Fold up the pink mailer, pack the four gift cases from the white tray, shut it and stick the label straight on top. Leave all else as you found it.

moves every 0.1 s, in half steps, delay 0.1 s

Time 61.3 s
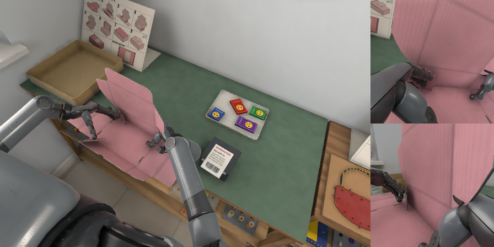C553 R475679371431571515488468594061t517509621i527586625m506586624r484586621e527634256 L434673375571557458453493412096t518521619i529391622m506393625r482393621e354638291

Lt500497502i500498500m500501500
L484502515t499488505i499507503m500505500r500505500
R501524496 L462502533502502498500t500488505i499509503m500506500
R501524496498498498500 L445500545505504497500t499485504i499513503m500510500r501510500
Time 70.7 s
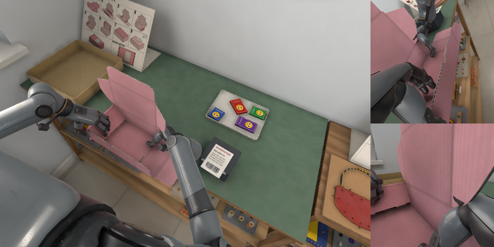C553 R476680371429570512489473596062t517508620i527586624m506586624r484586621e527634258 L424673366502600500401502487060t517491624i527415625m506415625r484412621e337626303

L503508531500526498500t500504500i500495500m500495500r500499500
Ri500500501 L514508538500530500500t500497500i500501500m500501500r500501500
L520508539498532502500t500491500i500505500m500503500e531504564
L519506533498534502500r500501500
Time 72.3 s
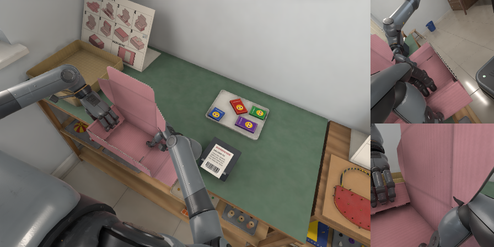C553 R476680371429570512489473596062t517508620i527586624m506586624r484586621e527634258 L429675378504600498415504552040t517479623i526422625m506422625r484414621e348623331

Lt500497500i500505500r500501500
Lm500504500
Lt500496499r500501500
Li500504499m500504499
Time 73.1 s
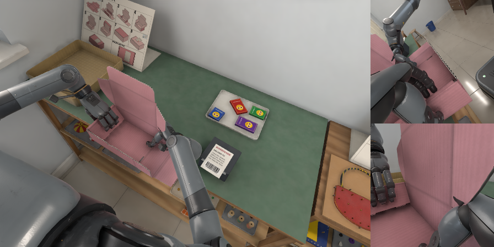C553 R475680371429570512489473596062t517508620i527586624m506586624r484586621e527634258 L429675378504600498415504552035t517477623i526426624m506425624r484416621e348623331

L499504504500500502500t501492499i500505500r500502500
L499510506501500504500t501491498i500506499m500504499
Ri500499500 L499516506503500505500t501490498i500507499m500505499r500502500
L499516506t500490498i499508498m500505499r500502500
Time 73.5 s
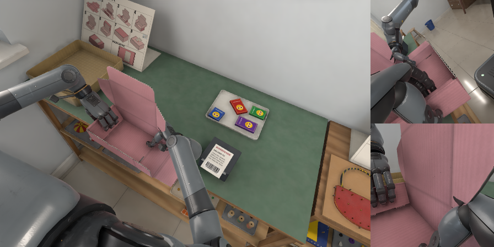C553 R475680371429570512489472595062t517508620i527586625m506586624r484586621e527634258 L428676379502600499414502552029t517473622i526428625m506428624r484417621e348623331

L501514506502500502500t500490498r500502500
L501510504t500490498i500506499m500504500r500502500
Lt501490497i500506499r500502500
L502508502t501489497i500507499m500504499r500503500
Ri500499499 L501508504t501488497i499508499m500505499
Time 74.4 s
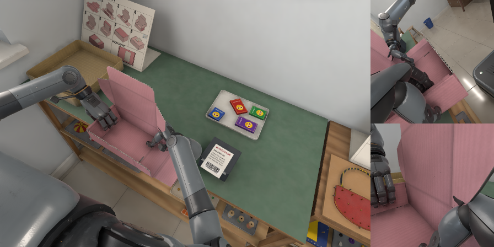C553 R475680371429570512489473595062t517508620i527586624m506586624r484586621e527634258 L427677379501600500414501552019t517469622i525433624m506432624r485424621e348623331

L499508506i499512497r500503499
Lt502482494r500503500
L501506504
Ri500499501 Lt502481493i499513496m500508497r500502500
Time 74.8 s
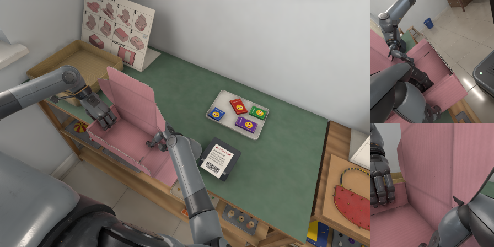C553 R475680371429570512489473595062t517508620i527586624m506586624r484586621e527634258 L427677379501600500414501552018t517468622i525433624m506433624r485428621e348623331

Lt502479492i499514496m500509497r500503500
Rt488489499
L501506504t502477491i499515495r500503500
Lt502476491i499516495m500509497r500503499
Rt488489498 Lt502476490m500510497r500504499
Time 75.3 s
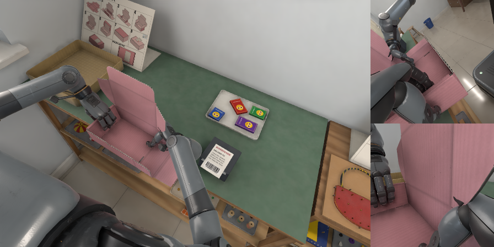C553 R476680371429570512489472595062t517508621i527586625m506586624r484586621e527634258 L427677379501600500414501552018t517467622i525434624m506433624r485432620e348623331

L501504504t503475490i499517495
Lt503474489
hold
Lt503471488i499519494m500512496r500502500
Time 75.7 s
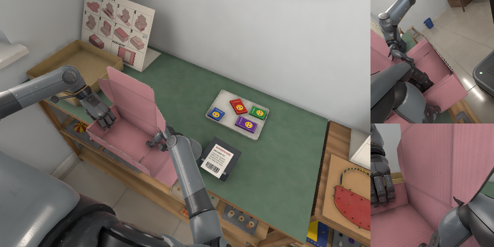C553 R476680371429570512489473596062t517508620i527586625m506586624r484586621e527634258 L427677379501600500414501552017t517467622i525434624m506433624r486433620e348623331

Ri500498499
hold
Lr500503500
hold
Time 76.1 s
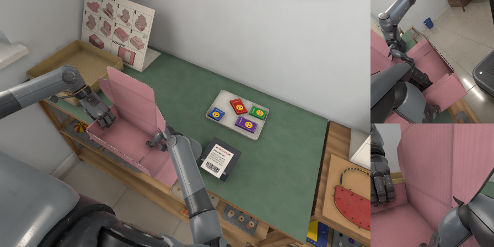C553 R475680371429570512489473596062t517508620i527586624m506586624r484586621e527634258 L427677380501600500414501552012t516465622i525437624m506436624r486435620e348622331

L506502501
Lt504473487i499515494m500508497r500503500
L508500500500500500500i499513495m500507498
Lr500503499
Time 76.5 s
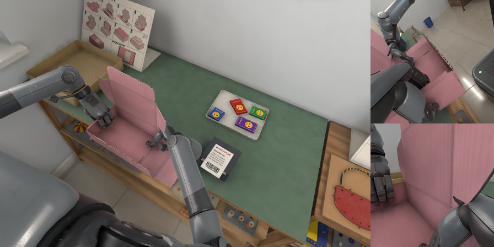C553 R476680371429570512489473596062t517507620i527586624m506586624r484586621e527634258 L426677380500600500414500551004t516461621i525442623m506441622r486438620e347622331

Ri500499501 Lr500503499
hold
Lt503477490i499512496r500501500
Lt501489496i500505498m500503499
L505500503t500499500i500500499m500501500r500499500
L503496503t500501500i500499500m500499500
L501488504t500499500i500501500m500500499
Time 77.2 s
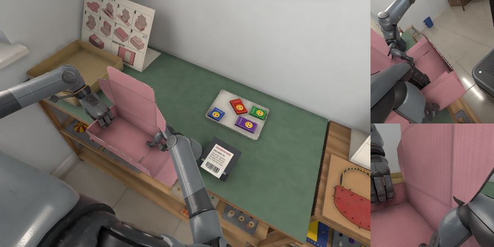C553 R476680371429570512489473596062t517508620i527586625m506586624r484586621e527634258 L426677380500600500414500551007t517464622i525441623m506440623r486439620e347622331

L501466504t500499499i500500501m500500499r500499500
L501442504t500500499i500499500m500498500r500497500
L492436508t500508500i501493500m500493501r499494501
L476444515t500511501i501490500m500492501
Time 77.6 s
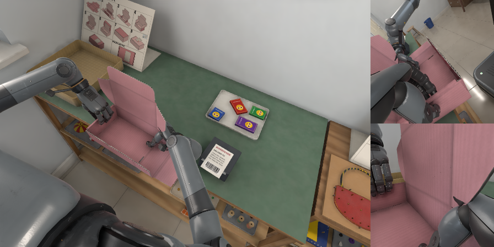C553 R476680371429570512489473596062t517508620i527586625m506586624r484586621e527634258 L426668380500600500414500552009t516465621i525439624m506438623r486437620e346620332

L476470517t500509502i501490501m500494501r500496501
Ri500500499 L487504512i500496501r500497500
L499522506i500501501m500500501r500498500
L502524502
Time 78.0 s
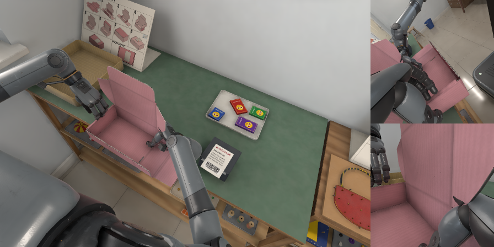C553 R476680371429570512489473596062t517508620i527586624m506586624r484586621e527634258 L422664383500600500414500552028t516475623i526430625m506432624r485432620e344618333

L502524502i500502500
L499532504m500498501
L497534505
Ri500498501 Lm500496502
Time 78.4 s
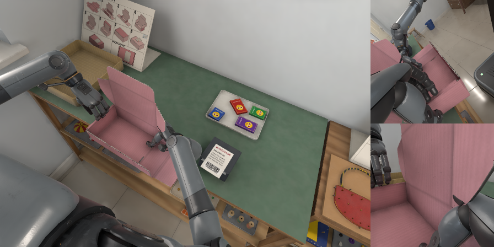C553 R475680371429570512489472595062t517508620i527587624m506586624r484586621e527634258 L423664382502600500414502552025t516475623i525432624m506435623r485431621e344618333

Lm500495503
Lm500494503
Rt489488498 Li500499501
R507514497 L494510507i500499502m500493504
R515502497 L497484505t501502500i500497502m500491504r500498500
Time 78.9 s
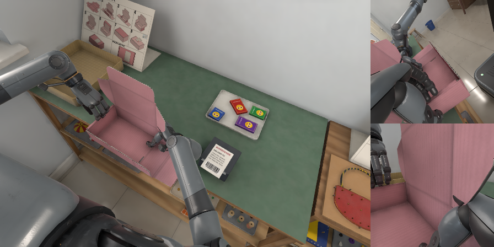C553 R475680371429570512489472595062t517508620i527587625m506586624r484586621e527634258 L423664382502600500415502552025t516475623i525432624m506434623r485431621e344618333

R524490495500502498500i500497500 L511466498503494505500t501504500i500496501m500489503r500496500
R529480490500504498500t491490499i500499500 L529458488505486505500t501500500i500500499m500498500r500500501
R533476481497510497500t496492499i500501499 L544474475505480505500t500504500i500496499m500499498r500496500
R534474477490518498500t506502503i500504500m500503500r500503500 L558496468503478503500t500501500i500500499m500504498r500499500
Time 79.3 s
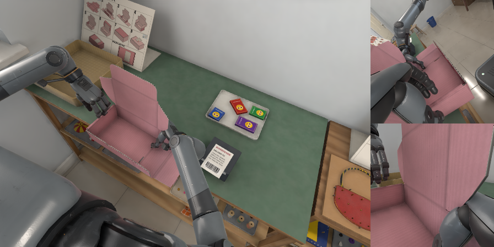C553 R480677370430571512490473596071t507498619i527585625m506586624r484586621e529633255 L425659382499600501412499547035t517477623i526428626m506424627r485429621e343617333

R534478475488524497500t510509504 L567524468500480500500t500506500i501495500m500498499r499494500
R535484473486526497500t509509504i500504500m500503500r500503500 L571548466498484500500t500502500i500499500m500499500r500498500
R537492469486528497500t505505502r500502500 L561564473498488498500t500506500i501494500m500494500r499494500
R536498465486528497500t502500501i500502500m500502500r500502500 L543570481499490496500t500501500i500499500m500498500r500499500
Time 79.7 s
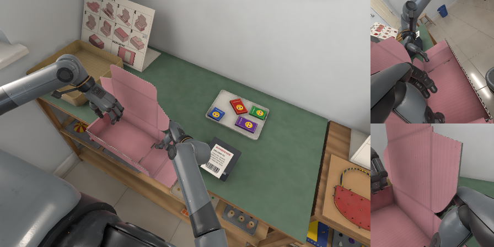C553 R488672365435574517506482598070t515503623i527589625m506589624r484589621e529632244 L439663375497600501406497533039t517481623i526425625m506425625r485425621e348622332

R533504462484528497500r500502500 L520568492499488496500t500506500i501495500m500495500r500495500
R529508461484528497500i500501500 L504566501498486498500t500510500i501491500m500491500r499491500
R520506474489520495500 L495544505500490498500t500515500i501485500m500486500r499486500
R506504489 L497520503t500517500i502484500m500484500r499484500
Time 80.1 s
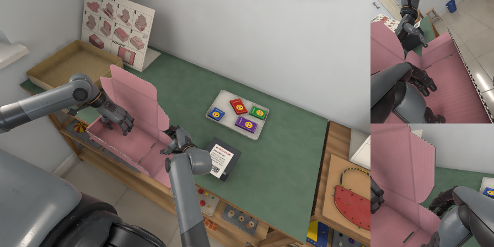C553 R496673357441578522527492596071t517503624i528591625m506591624r483591621e521635233 L445677373499600500403499525051t517487624i527420625m506419625r484419621e352627328

hold
R500504502500500500500 L500500500500500500500
hold
hold
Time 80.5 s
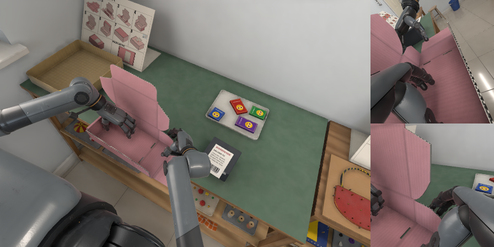C553 R497673356443579523530494595072t517503624i528591625m506591624r483591621e519636232 L445680374500600500403500523083t517503624i528404625m506403625r483404621e352628327

hold
hold
L498500498
hold
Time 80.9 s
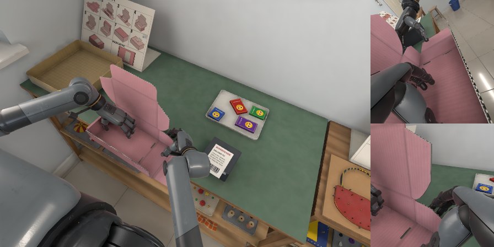C553 R497673356443579523530494595072t517503624i528591625m506591624r483591621e518636232 L444680374500600500403500523084t517504624i528404625m506403625r483403621e352628327

hold
R500500498t500499500m500501500 L502514500
R501500496500502502500i500501500r500501500 L502528500500502500500
L502528500
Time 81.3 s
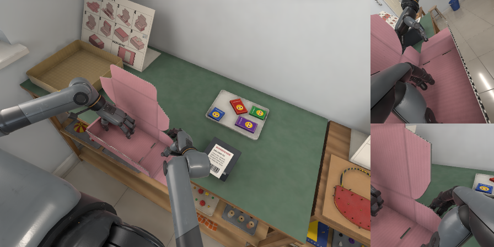C553 R497673356443579523530494595072t517502624i528591625m506591624r483591621e519636231 L444681373500600500403500523084t517504624i528404625m506403625r483403621e352628327

R497500495498502500500t500502500i500497500m500497500r500497500 L500524502
R485502482500504500500t500504500i500497500m500498500r500496500 L498524502t500499500
R472502471502508502500t500513500i499492500m500496500r500495500
R457500470503508507500t500503500i500499500m500497500 Lt500497501m500497501
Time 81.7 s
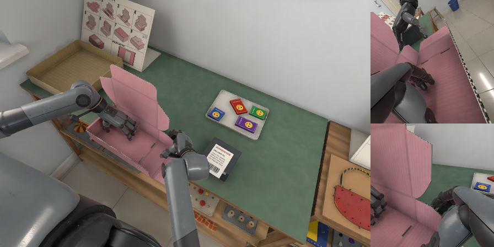C553 R496673353443578524532494594070t517503624i527590625m506590624r484589621e516636229 L445682373501600501403501524085t517506623i528404625m506405624r483403621e353628327

R448500476503508515500t500504500i500496500m500498500r500496500 Lm500496501
R444502494504504521500t500508500i499492500m500497500 Lt500496501
R443504510505500524500t501510500 Lm500495502
R449504526502492521500t500505500i500495500m500499500
